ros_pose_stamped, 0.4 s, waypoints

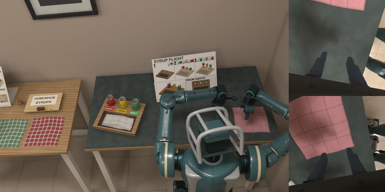R 418 -233 116, 0 0 -100, -100 2 0, 44. L 416 -70 113, 0 0 -100, -100 2 0, 44. Base. Camera -656 133 1547, 64 14 -76, 10 -99 -10
right_pose: {position: {x: 0.4177, y: -0.2331, z: 0.1163}, orientation: {x: 0.702, y: -0.712, z: -0.001, w: 0.001}}
right_gripper: {position: 0.0442}
left_pose: {position: {x: 0.4163, y: -0.0704, z: 0.1125}, orientation: {x: 0.701, y: -0.713, z: -0.002, w: 0.001}}
left_gripper: {position: 0.0445}
base: {forward: 0.0000, left: 0.0000, turn_left: 0.000}

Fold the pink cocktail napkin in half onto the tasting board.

right_pose: {position: {x: 0.4178, y: -0.2325, z: 0.1165}, orientation: {x: 0.702, y: -0.713, z: -0.001, w: 0.000}}
left_pose: {position: {x: 0.4161, y: -0.0702, z: 0.1126}, orientation: {x: 0.701, y: -0.713, z: -0.001, w: 0.001}}
base: {forward: 0.0026, left: -0.0182, turn_left: 0.006}
